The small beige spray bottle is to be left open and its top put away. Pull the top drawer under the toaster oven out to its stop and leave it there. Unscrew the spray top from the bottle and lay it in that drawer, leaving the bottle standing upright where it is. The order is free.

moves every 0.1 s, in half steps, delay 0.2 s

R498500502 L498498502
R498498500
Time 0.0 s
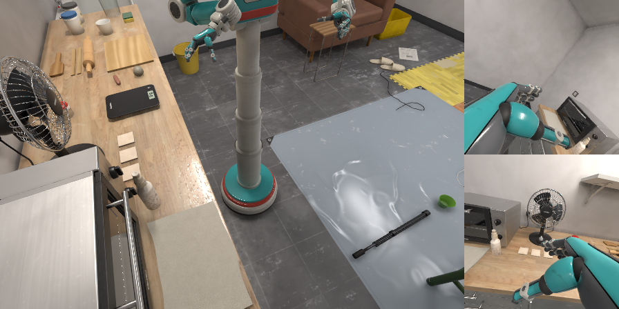C550 R475593424493571430401488498064t510492581i514569582m503570583r492570580l481569568e458578484 L567577434414496450450502586063t510508581i514431582m503430583r492430580l481431568e590561515

R501496492496496502500
R504490480487490507500e502502494
R511482467481484513500e507506490 L496500502
R518472453477478518500e509508485
R527462442470470526500e512510479
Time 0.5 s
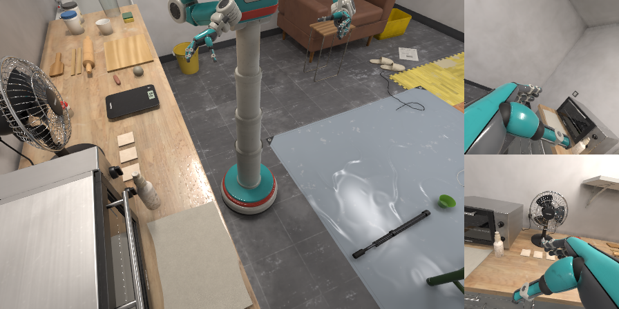C550 R476590420494565424402483493064t510492581i514569582m503570583r492570580l481569568e458579482 L567577434414496450450502586063t510508581i514431582m503430583r492430580l481431568e590561515

R537454437463464535500e512510475
R547446433460458545500e514512469
R561438435458454555500e517510463
R577436438457452565500e519510459
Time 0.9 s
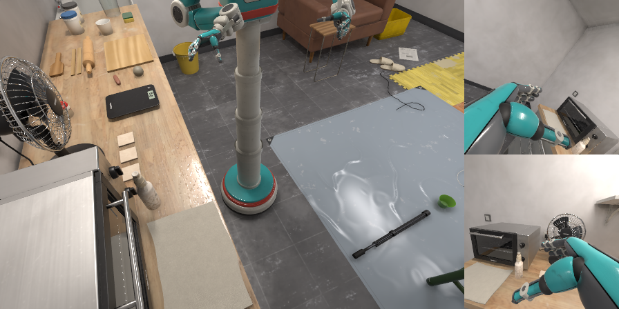C550 R485581406502544410413456477064t510492581i514569582m503570583r492570580l481569568e461581477 L567577434414496450450502586063t510508581i514431582m503430583r492430580l481431568e590562515

R595440445458450577500e522508456
R606450452459450591500e524506452
R616468459462452601500e524504448
R619492465465454612500e524500446
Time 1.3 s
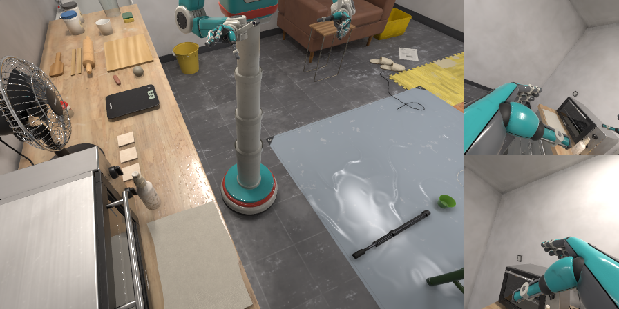C550 R505568394518521404461412474064t510492581i514569582m503570583r492570580l481569568e466583468 L567577434414496450450502586063t510508581i514431582m503430583r492430580l481431568e590561516

R615518467471460620500e524496444
R599544464474466626500e527492442
R578566458480472629500e527488440
R548584452488480631500e527484442
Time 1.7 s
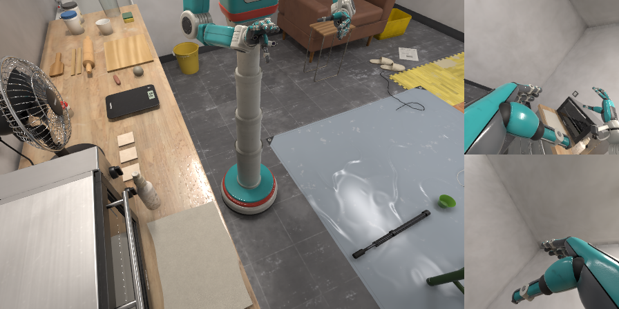C550 R527569387529519406536407492064t510492581i514569582m503570583r492570580l481569568e472582456 L567577434414496450450502586063t510508581i514431582m503430583r492430580l481431568e590561516

R516590447492486632500e526482444
R482590442498492630500e526478446
R454578444504498625500
R430560448511506617500
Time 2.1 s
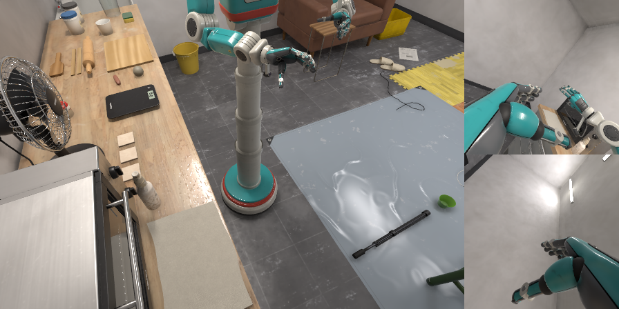C550 R534589374512535407599487508064t510492581i514569582m503570583r492570580l481569568e477579445 L567577434414496450450502586063t510508581i514431582m503430583r492430580l481431568e590562516

R411540455514512607500e526472456
R403522462516516600500e527472462
R404504476519520588500e523470464
R407490487520522578500e519470467
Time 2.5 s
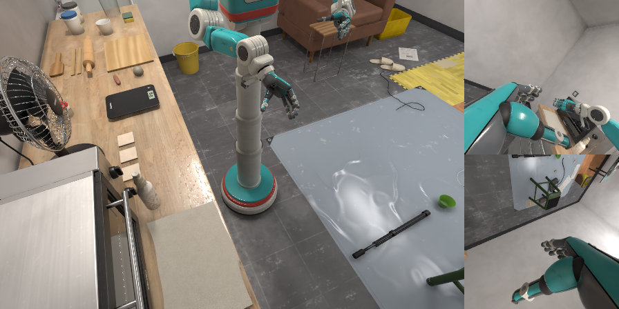C550 R519599365480539410583555505064t510492581i514569582m503570583r492570580l481569568e482573436 L567577434414496450450502586063t510508581i514431582m503430583r492430580l481431568e589561516

R416480493519522566500e518474473
R430476501518522554500e518476477
R443474506515520543500e514480481
R457476507512516531500e511482485
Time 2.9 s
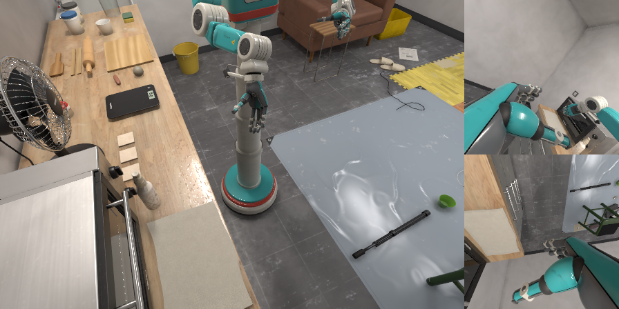C550 R498596362445529422540591506064t510492581i514569582m503570583r492570580l481569568e485568430 L567577434414496450450502586063t510508581i514431582m503430583r492430580l481431568e589561516

R469482508508510521500
R483490507505506510500
R492496503502502504500
hold
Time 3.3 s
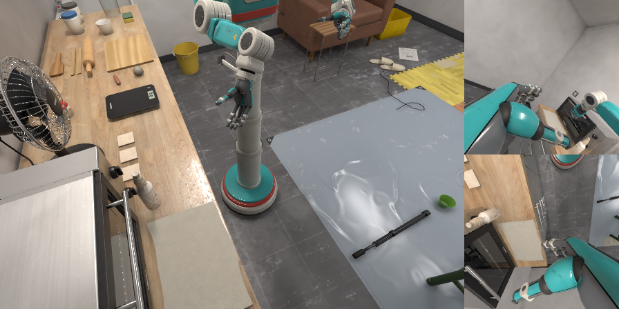C550 R492592362434524429524597510064t510492581i514569582m503570583r492570580l481569568e486566429 L567577434414496450450502586063t510508581i514431582m503430583r492430580l481431568e589561516

hold
R498500504
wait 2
R498502504 L498502504
R498510504e502508498 L498510502e504508494
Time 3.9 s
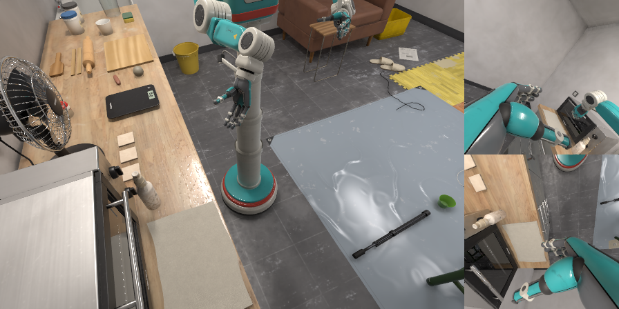C550 R492592362434523429524597510064t510492581i514569582m503570583r492570580l481569568e486566428 L567578434414496450450502586063t510508581i514431582m503430583r492430580l481431568e589561516

R496516504e502516496 L498516502e506516494
R496522502e500522496 L496522502e506522494
R498528502e500526496 L496528504e504528496
R498536502e500534496 L498536502e504536494
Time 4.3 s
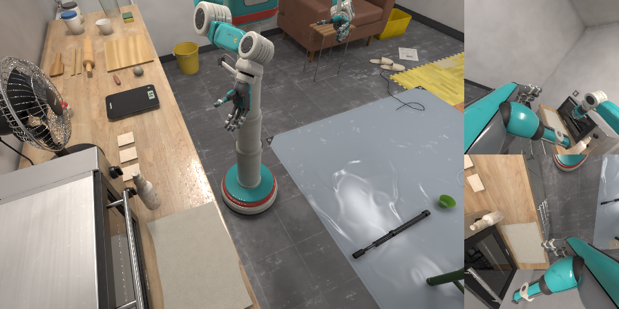C550 R492596363434523429524597510064t510492581i514569582m503570583r492570580l481569568e485569428 L567581434414496450450502586063t510508581i514431582m503430583r492430580l481431568e590564516

R496542504e500540496 L498542502e504540494
R496546504e502540498 L498548502e502544494
R498552502e504538498 L496552504e501544492
R498548502e504538496 L496546504e502542494
